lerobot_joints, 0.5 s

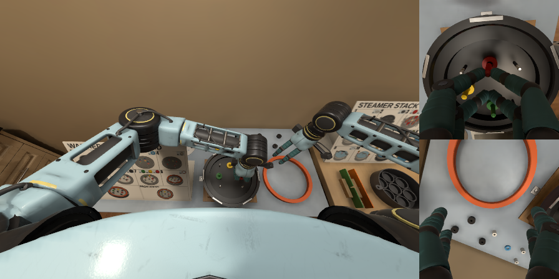R joints 32 82 -51 123 74 -78 -78, 363 -336 154, 0 0 -100, -48 88 0, 112, tips 19 -66 131, 19 66 131, -19 66 131, -19 -66 131. L joints 68 -7 -102 90 68 -82 95, 286 -127 106, 0 0 -100, -99 10 0, 5, tips 19 9 130, 19 -12 130, -19 -6 130, -19 5 130. Torso joints 856. Base. Head 0 60. Camera 120 -3 679, 49 0 -87, 0 -100 0
{"right_j1.pos": 32.3, "right_j2.pos": 82.2, "right_j3.pos": -51.0, "right_j4.pos": 123.4, "right_j5.pos": 73.9, "right_j6.pos": -78.4, "right_j7.pos": -78.4, "right_grip.pos": 100, "right_thumb_x.pos": 18.6, "right_thumb_y.pos": -65.9, "right_thumb_z.pos": 131.1, "right_index_x.pos": 18.6, "right_index_y.pos": 65.7, "right_index_z.pos": 131.2, "right_middle_x.pos": -18.6, "right_middle_y.pos": 65.8, "right_middle_z.pos": 131.2, "right_ring_x.pos": -18.6, "right_ring_y.pos": -65.8, "right_ring_z.pos": 131.2, "left_j1.pos": 68.2, "left_j2.pos": -7.5, "left_j3.pos": -101.7, "left_j4.pos": 90.1, "left_j5.pos": 68.1, "left_j6.pos": -82.0, "left_j7.pos": 95.4, "left_grip.pos": 4, "left_thumb_x.pos": 18.6, "left_thumb_y.pos": 8.6, "left_thumb_z.pos": 130.0, "left_index_x.pos": 18.6, "left_index_y.pos": -12.2, "left_index_z.pos": 130.4, "left_middle_x.pos": -18.6, "left_middle_y.pos": -5.7, "left_middle_z.pos": 129.6, "left_ring_x.pos": -18.6, "left_ring_y.pos": 5.4, "left_ring_z.pos": 130.1, "t1.pos": 856.2, "forward.pos": 0.0, "left.pos": 0.0, "turn_left.pos": 0.0, "pan.pos": 0.0, "tilt.pos": 60.3}

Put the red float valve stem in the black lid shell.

{"right_j1.pos": 32.3, "right_j2.pos": 82.2, "right_j3.pos": -51.0, "right_j4.pos": 123.4, "right_j5.pos": 73.9, "right_j6.pos": -78.5, "right_j7.pos": -78.4, "right_grip.pos": 100, "right_thumb_x.pos": 18.6, "right_thumb_y.pos": -65.8, "right_thumb_z.pos": 131.2, "right_index_x.pos": 18.6, "right_index_y.pos": 65.7, "right_index_z.pos": 131.2, "right_middle_x.pos": -18.6, "right_middle_y.pos": 65.7, "right_middle_z.pos": 131.2, "right_ring_x.pos": -18.6, "right_ring_y.pos": -65.7, "right_ring_z.pos": 131.2, "left_j1.pos": 66.9, "left_j2.pos": -7.5, "left_j3.pos": -102.9, "left_j4.pos": 89.3, "left_j5.pos": 66.9, "left_j6.pos": -80.8, "left_j7.pos": 95.4, "left_grip.pos": 0, "left_thumb_x.pos": 18.6, "left_thumb_y.pos": -0.4, "left_thumb_z.pos": 127.0, "left_index_x.pos": 18.6, "left_index_y.pos": 5.8, "left_index_z.pos": 122.4, "left_middle_x.pos": -18.6, "left_middle_y.pos": 8.3, "left_middle_z.pos": 122.6, "left_ring_x.pos": -18.6, "left_ring_y.pos": -9.6, "left_ring_z.pos": 122.1, "t1.pos": 856.2, "forward.pos": 0.1, "left.pos": 0.1, "turn_left.pos": 0.0, "pan.pos": 0.0, "tilt.pos": 60.3}
